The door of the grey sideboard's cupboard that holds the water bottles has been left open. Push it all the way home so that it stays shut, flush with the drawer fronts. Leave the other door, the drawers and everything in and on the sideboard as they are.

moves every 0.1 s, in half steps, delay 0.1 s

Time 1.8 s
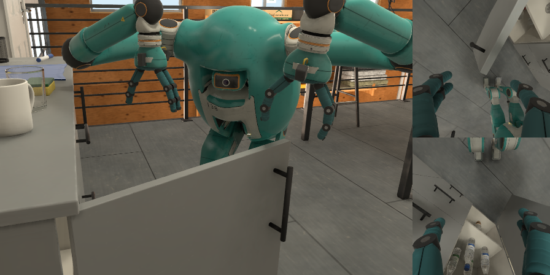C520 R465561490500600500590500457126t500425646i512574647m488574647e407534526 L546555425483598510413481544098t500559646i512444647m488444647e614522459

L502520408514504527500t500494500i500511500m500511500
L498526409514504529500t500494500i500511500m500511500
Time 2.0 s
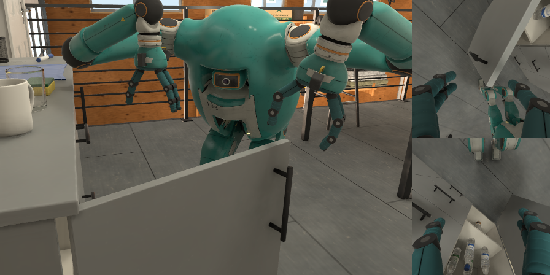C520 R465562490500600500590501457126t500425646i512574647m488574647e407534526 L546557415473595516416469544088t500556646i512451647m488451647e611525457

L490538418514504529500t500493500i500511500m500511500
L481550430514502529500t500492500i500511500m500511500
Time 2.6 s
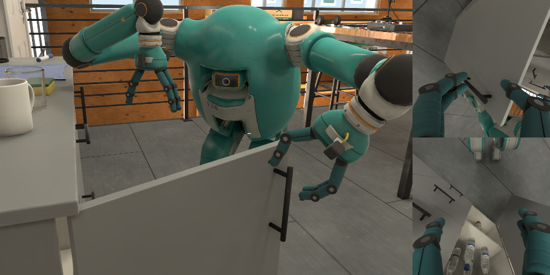C520 R465562490499600500590501457126t500425646i512574647m488574647e407534526 L539572397448579532432439540056t500542646i512469647m488469647e594534450

L439548520509500516500t500488500i500513500m500513500
L443530534505500511500t500488500i500513500m500513500
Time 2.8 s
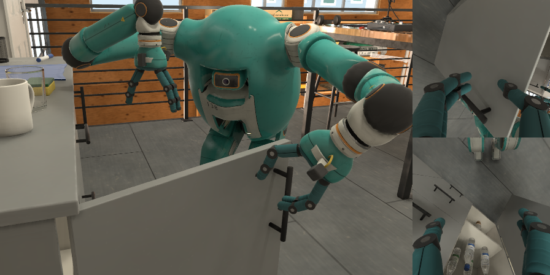C520 R465562490500600500590501457126t500425646i512574647m488574647e407534526 L530580400441573536437431537038t500535646i512479647m488479647e587541450

L445514544500500506500t500487499i500506499m500506499
L449506555493496506500t500486499i500506499m500506499
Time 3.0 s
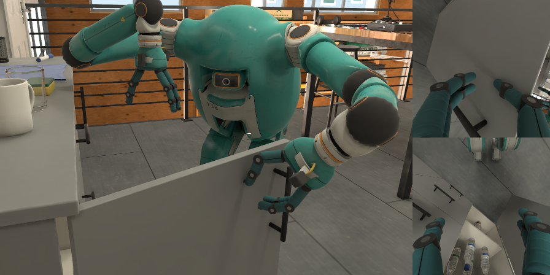C520 R465562490500600500590501457126t500425646i512574647m488574647e407534526 L524581404440571536439430537022t500524645i512485647m488485647e590544451

L443502567490494509500t500489500
L435500573488494509500t500498499i500504499m500504499
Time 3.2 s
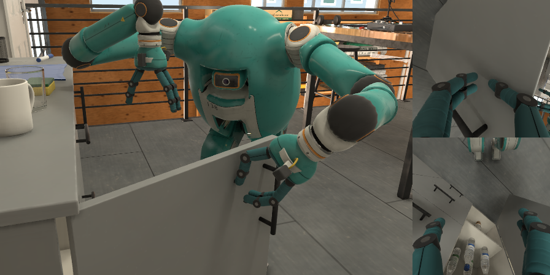C520 R465562490500600500590500457126t500425646i512574647m488574647e407534526 L518582411437571532440429538012t500517645i512487646m488487646e597548454

L425500574488494509500t500489495i500513496m500513496
L418500572488494509500t500480489i500520491m500520491
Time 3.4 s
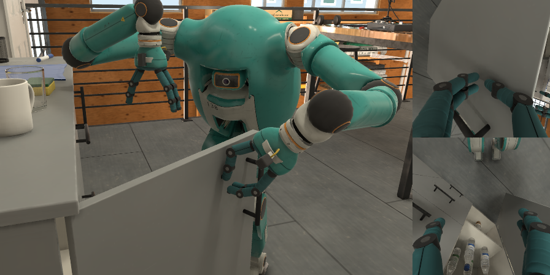C520 R465562490500600500590500457126t500425646i512574647m488574647e407534526 L510582419434570527441429540005t500514643i512491645m488491645e601551456

L412498565486494510500t500475486i500522489m500522489
L408500558486492510500t500483491i500514493m500514493
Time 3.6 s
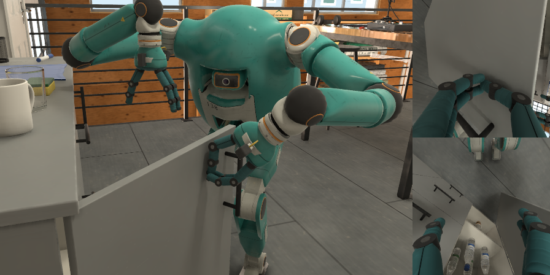C520 R465562490500600500590500457126t500425646i512574647m488574647e407534526 L500581426431569522443430542000t500504639i512500642m488500642e601553456

L403500549486492508500t500508507i500489505m500489505
L400500543485494506500t500510507
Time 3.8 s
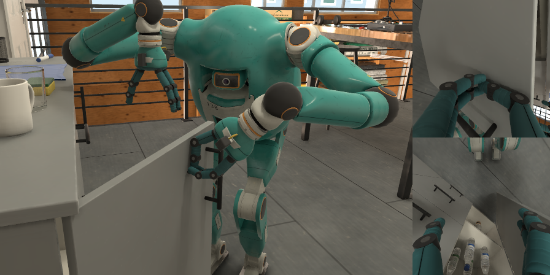C520 R465562490500600500590501457126t500425646i512574647m488574647e407534526 L490581432428568516444430544000t500504640i512498643m488498643e597555456

L402500535485494506500t500510506
L404500528485492506500
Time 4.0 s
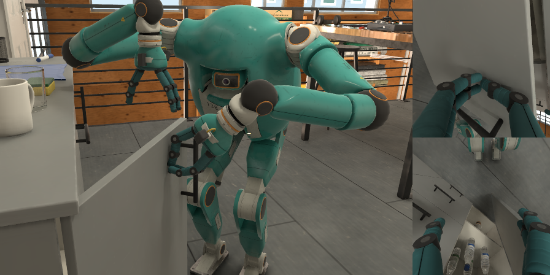C520 R465562490500600500590501457126t500425646i512574647m488574647e407534526 L479581436427567511444431547003t500511645i512491646m488491646e591556455

L410500520486492504500t500502500
L416500512486494504500
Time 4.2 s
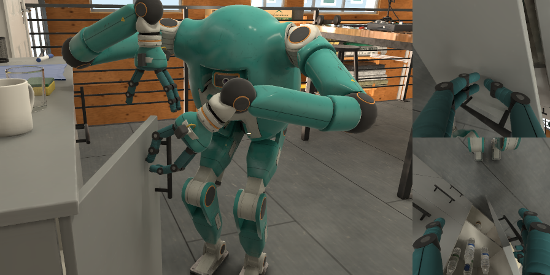C520 R465562490500600500590501457126t500425646i512574647m488574647e407534526 L468581438425566505444433549007t500513646i512489647m488489647e583557454

L423500506488494503500t500499500
L428502503488494501500t500499500
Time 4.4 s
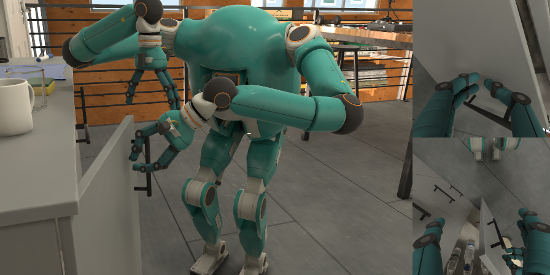C520 R465562490500600500590501457126t500425646i512574647m488574647e407534526 L460581439424566501444435550007t500513645i512489647m488489647e576558453

L434500501488494501500
L441498497490494503500
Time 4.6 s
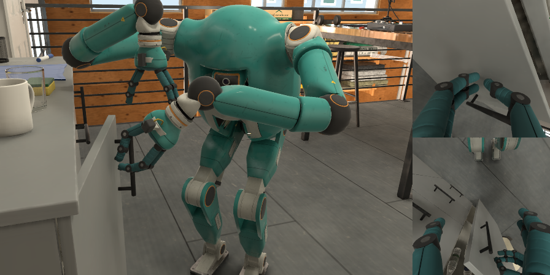C520 R465562490500600500590501457126t500425646i512574647m488574647e407534526 L452581439424565496443437552006t500513646i512489647m488489647e569558453

L449500495492496502500
L455500493494496500500
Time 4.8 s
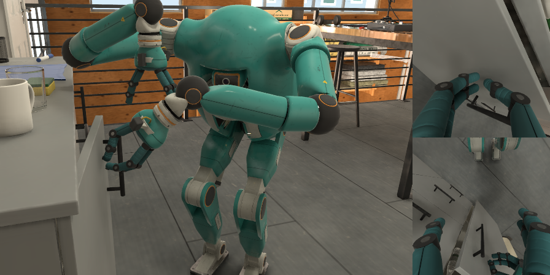C520 R465562490500600500590501457126t500425646i512574647m488574647e407534526 L446581438424564493443438553006t500512646i512489647m488489647e563558454

L461500494494496500500
L469500494494498502500
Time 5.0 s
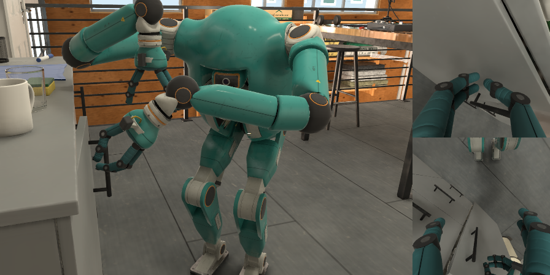C520 R465562490500600500590501457126t500425646i512574647m488574647e407534526 L442581437424565491442439554006t500512646i512489647m488489647e559557455

L476500496494498502500
L481500497
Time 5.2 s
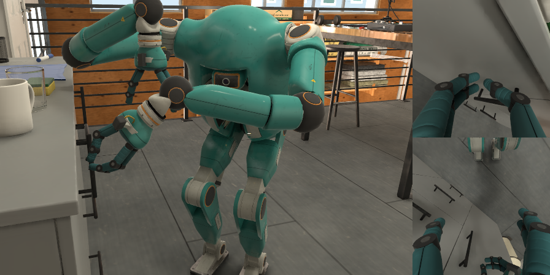C520 R465562490500600500590501457126t500425646i512574647m488574647e407534526 L439581437424564489442440555006t500512646i512489647m488489647e556557455

L487500497
hold
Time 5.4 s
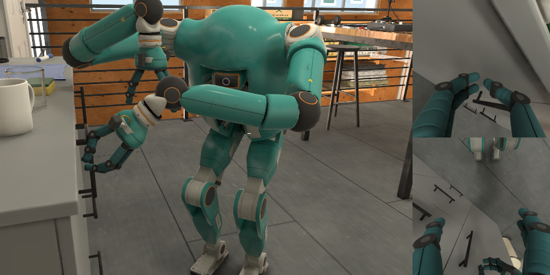C520 R465562490500600500590501457126t500425646i512574647m488574647e407534526 L438581436424564488441440555006t500512646i512489647m488489647e555557455

hold
hold
L498500499
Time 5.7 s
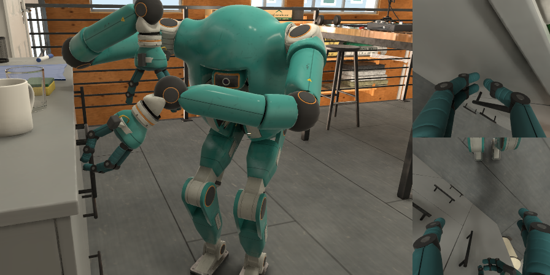C520 R465562490500600500590501457126t500425646i512574647m488574647e407534526 L437581436424564488441440555006t500512646i512489647m488489647e555557455

L493500498
L489500497
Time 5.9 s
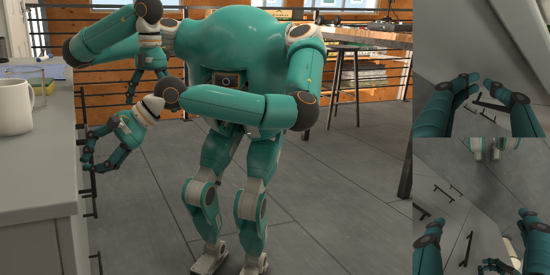C520 R465562490500600500590501457126t500425646i512574647m488574647e407534526 L437581436424564488441440555006t500512646i512489647m488489647e554556455

L489500497
L491500496
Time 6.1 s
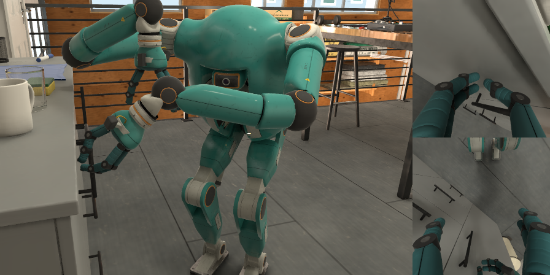C520 R465562490500600500590501457126t500425646i512574647m488574647e407534526 L435581436424564488442440555006t500512646i512489647m488489647e553556456

L491502496
L489500497
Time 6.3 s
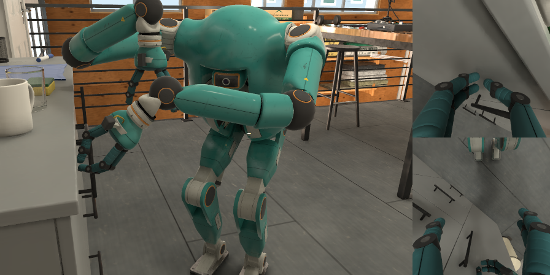C520 R465562490500600500590501457126t500425646i512574647m488574647e407534526 L435581435424564488441440555006t500512646i512489647m488489647e552556456

L489500497
L502500499
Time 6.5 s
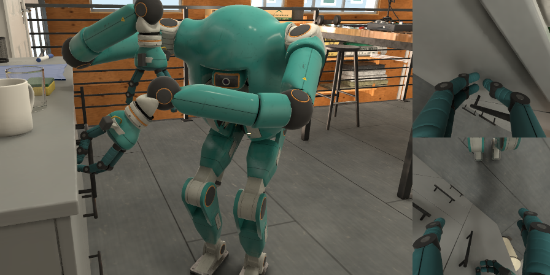C520 R465562490500600500590501457126t500425646i512574647m488574647e407534526 L434581436424564489441440555004t500510644i512489647m488489647e551556456

hold
Lt500502501
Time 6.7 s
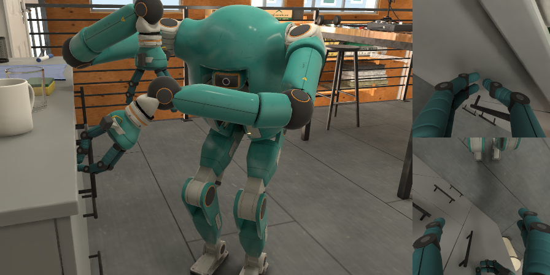C520 R465562490500600500590501457126t500425646i512574647m488574647e407534526 L434581435424564488441440555005t500512645i512489647m488489647e551556456

Lt500501500
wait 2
L525494502t500503500i500497500m500497500
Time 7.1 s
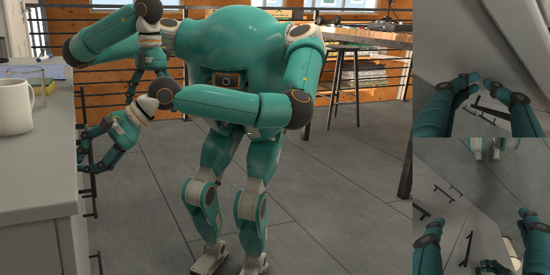C520 R465562490500600500590500457126t500425646i512574647m488574647e407534526 L434581435424564488441440555006t500512645i512489647m488489647e551556456

L553488504t500512500i500488500m500488500
L580486505t500519500i500480500m500480500
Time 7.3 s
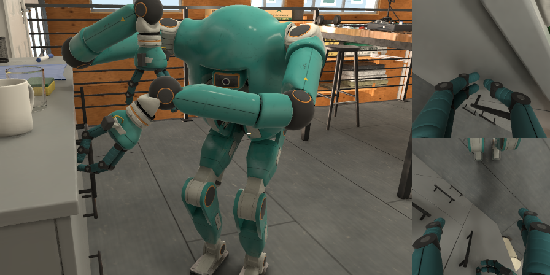C520 R465562490500600500590500457126t500425646i512574647m488574647e407534526 L438580436424564488441440555009t500514645i512488647m488488647e557556455

L595482508t500524500i500475500m500475500
L602480510t500526500i500473500m500473500
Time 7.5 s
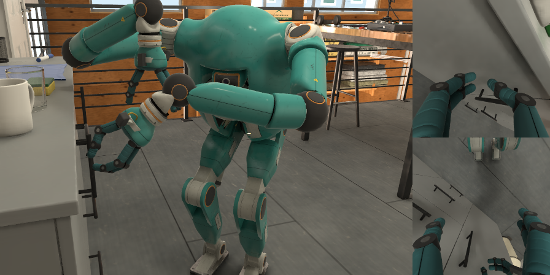C520 R465562490500600500590500457126t500425646i512574647m488574647e407534526 L447579436424564488441440555034t500527646i512475647m488475647e567557453

L600480510t500527500i500472500m500472500
L587482510t500527500i500472500m500472500
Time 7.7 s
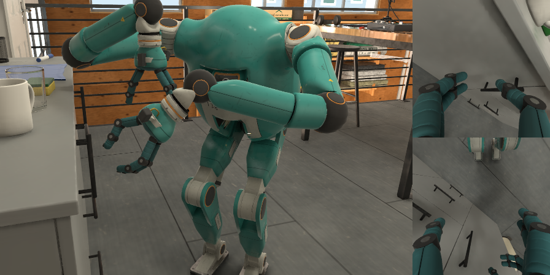C520 R465562490500600500590500457126t500425646i512574647m488574647e407534526 L458576438424564488441440555066t500543646i512459647m488459647e578556453

L570486506t500528499i500472499m500472499
L538494504t500518500i500484500m500484500
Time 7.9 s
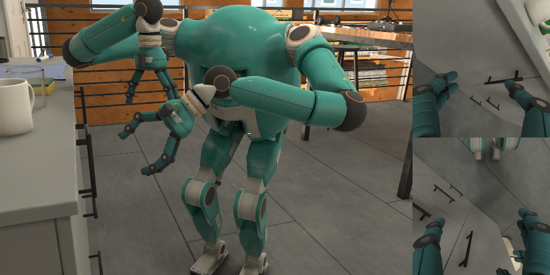C520 R465562490500600500590500457126t500425646i512574647m488574647e407534526 L468575438424564488441440555102t500560646i512441648m488441648e586555453

L513500501i500490499m500490499
L500500500t500503500
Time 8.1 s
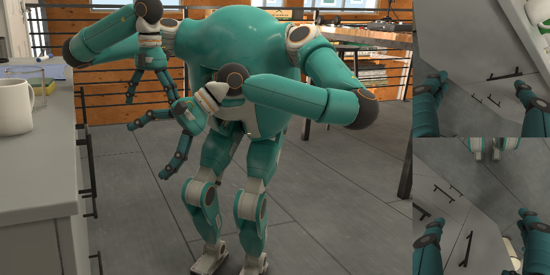C520 R465562490500600500590500457126t500425646i512574647m488574647e407534526 L471574439424564488441440555126t500573646i512429647m488429647e588554453

hold
hold
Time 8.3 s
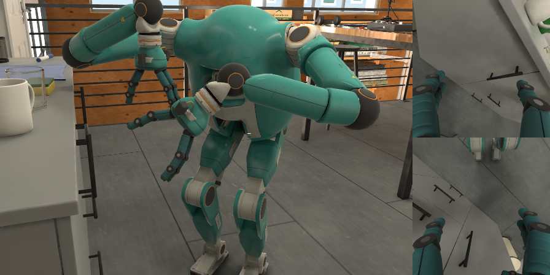C520 R465562490500600500590500457126t500425646i512574647m488574647e407534526 L471574439424564488441440555126t500574646i512427647m488427647e588554453

hold
hold
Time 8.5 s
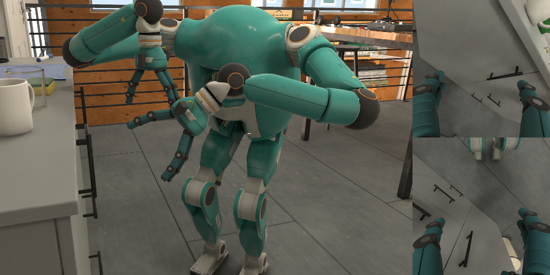C520 R465562490500600500590501457126t500425646i512574647m488574647e407534526 L471574439424564488441440555126t500575646i512427647m488427647e588554453

L500500500
hold
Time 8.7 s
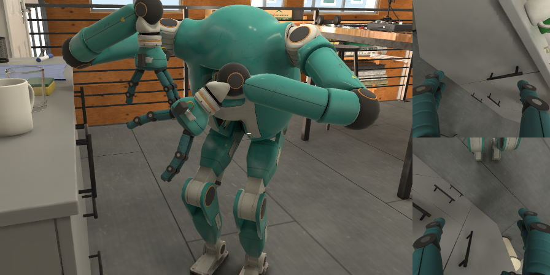C520 R465562490500600500590501457126t500425646i512574647m488574647e407534526 L471574439424564488441440555126t500575646i512427647m488427647e588554453

hold
hold
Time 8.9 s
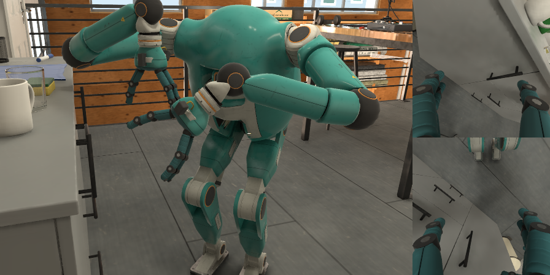C520 R465562490500600500590500457126t500425646i512574647m488574647e407534526 L471574439424564488441440555126t500575646i512427647m488427647e588554453

hold
hold
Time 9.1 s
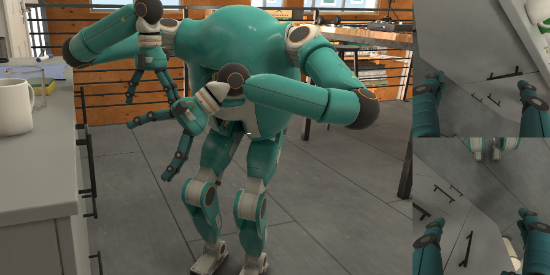C520 R465562490500600500590500457126t500425646i512574647m488574647e407534526 L471574439424564488441440555126t500575646i512427647m488427647e588554453

done
